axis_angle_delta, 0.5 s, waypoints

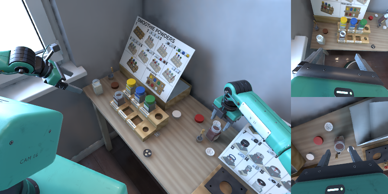R 623 -374 929, -1 0 -100, -60 -80 0, 62. L 490 260 1067, 50 -37 -79, -60 -80 0, 110. Base. Camera 64 -219 1624, 62 22 -75, 36 -93 2

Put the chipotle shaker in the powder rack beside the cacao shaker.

right position: 0.0 0.1 -0.3; rotation: -0.30 -0.95 0.08 0.1
left position: 0.0 0.0 0.0
base: 0.0 0.0 0.0
